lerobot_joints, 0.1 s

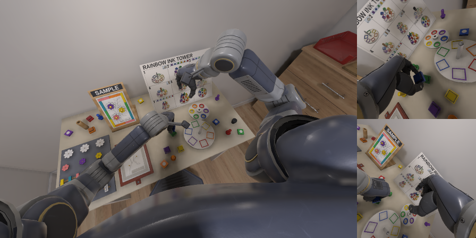R joints 50 72 -61 123 64 -94 35, 423 -138 294, 0 0 -100, 91 42 0, 31, tips 15 15 124, 15 79 125, 6 44 74, -10 40 66, -22 39 60. L joints 15 29 -73 110 11 -90 46, 367 -56 103, -12 -6 -99, -92 37 9, 17, tips 16 -24 124, 16 -67 125, 6 -45 63, -10 -43 56, -22 -42 51. Torso joints 618. Base. Head -15 60. Camera 98 -18 662, 48 -13 -87, -26 -96 0
{"right_j1.pos": 49.9, "right_j2.pos": 71.8, "right_j3.pos": -61.1, "right_j4.pos": 123.0, "right_j5.pos": 64.4, "right_j6.pos": -94.4, "right_j7.pos": 35.1, "right_grip.pos": 32, "right_thumb_x.pos": 14.8, "right_thumb_y.pos": 15.3, "right_thumb_z.pos": 124.1, "right_index_x.pos": 15.1, "right_index_y.pos": 78.6, "right_index_z.pos": 125.2, "right_middle_x.pos": 6.2, "right_middle_y.pos": 43.7, "right_middle_z.pos": 74.2, "right_ring_x.pos": -10.0, "right_ring_y.pos": 40.0, "right_ring_z.pos": 66.1, "right_little_x.pos": -21.6, "right_little_y.pos": 39.2, "right_little_z.pos": 59.7, "left_j1.pos": 14.8, "left_j2.pos": 29.0, "left_j3.pos": -72.9, "left_j4.pos": 109.8, "left_j5.pos": 10.8, "left_j6.pos": -89.6, "left_j7.pos": 45.9, "left_grip.pos": 17, "left_thumb_x.pos": 16.0, "left_thumb_y.pos": -24.5, "left_thumb_z.pos": 124.0, "left_index_x.pos": 15.5, "left_index_y.pos": -67.5, "left_index_z.pos": 125.0, "left_middle_x.pos": 6.3, "left_middle_y.pos": -44.7, "left_middle_z.pos": 63.2, "left_ring_x.pos": -9.9, "left_ring_y.pos": -43.0, "left_ring_z.pos": 55.9, "left_little_x.pos": -21.7, "left_little_y.pos": -41.6, "left_little_z.pos": 51.1, "t1.pos": 617.8, "forward.pos": 0.0, "left.pos": 0.0, "turn_left.pos": 0.0, "pan.pos": -15.4, "tilt.pos": 60.0}

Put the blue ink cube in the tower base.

{"right_j1.pos": 49.8, "right_j2.pos": 72.0, "right_j3.pos": -60.9, "right_j4.pos": 123.0, "right_j5.pos": 64.6, "right_j6.pos": -94.6, "right_j7.pos": 35.2, "right_grip.pos": 32, "right_thumb_x.pos": 14.7, "right_thumb_y.pos": 15.4, "right_thumb_z.pos": 124.1, "right_index_x.pos": 15.1, "right_index_y.pos": 78.6, "right_index_z.pos": 125.2, "right_middle_x.pos": 6.2, "right_middle_y.pos": 43.7, "right_middle_z.pos": 73.5, "right_ring_x.pos": -10.1, "right_ring_y.pos": 40.2, "right_ring_z.pos": 65.3, "right_little_x.pos": -21.4, "right_little_y.pos": 39.3, "right_little_z.pos": 59.8, "left_j1.pos": 3.9, "left_j2.pos": 32.6, "left_j3.pos": -70.7, "left_j4.pos": 102.4, "left_j5.pos": 11.7, "left_j6.pos": -85.7, "left_j7.pos": 51.2, "left_grip.pos": 1, "left_thumb_x.pos": 17.0, "left_thumb_y.pos": -35.8, "left_thumb_z.pos": 121.3, "left_index_x.pos": 16.3, "left_index_y.pos": -56.7, "left_index_z.pos": 122.3, "left_middle_x.pos": 6.3, "left_middle_y.pos": -44.8, "left_middle_z.pos": 63.2, "left_ring_x.pos": -10.1, "left_ring_y.pos": -43.3, "left_ring_z.pos": 55.7, "left_little_x.pos": -21.0, "left_little_y.pos": -40.7, "left_little_z.pos": 51.8, "t1.pos": 616.3, "forward.pos": -0.1, "left.pos": -0.1, "turn_left.pos": 0.0, "pan.pos": -15.3, "tilt.pos": 60.0}
